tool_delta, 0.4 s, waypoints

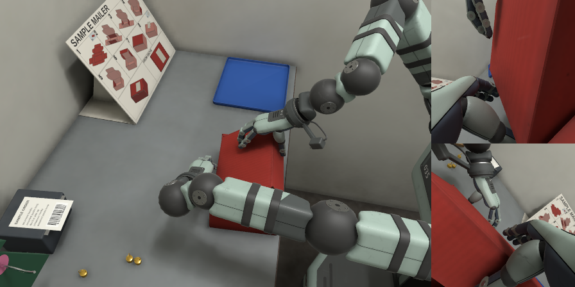R 119 604 546, -8 100 2, -98 -8 20, 81, tips 13 -11 103, 17 89 104, 3 90 105, -11 90 102. L -3 700 514, 19 94 28, -19 31 -93, 81, tips 13 11 103, 17 -86 105, 3 -90 106, -11 -91 102. Base. Camera 1504, 1 73 68, 100 -2 0

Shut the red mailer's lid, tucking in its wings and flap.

R501504503492500500492t500504501i500502499m500500500r500499500 L500500500500500500499t500499501i501494498m500500500 B500500500
